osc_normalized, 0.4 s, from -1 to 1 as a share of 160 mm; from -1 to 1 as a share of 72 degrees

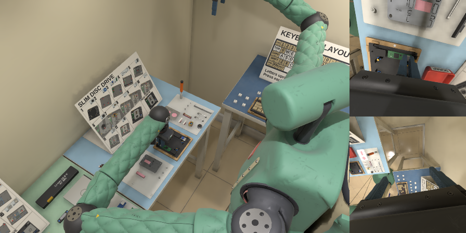R 543 -718 1226, 0 0 -100, 0 -100 0, 110. L 559 -125 827, 0 0 -100, 99 -12 0, 6. Camera 174 535 1978, 27 -57 -78, -90 -44 0

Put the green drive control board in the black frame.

[-0.001, -0.001, 0.000, 0.000, 0.000, 0.000, -1.00, -0.002, -0.006, -0.014, 0.000, 0.000, 0.000, 0.87]
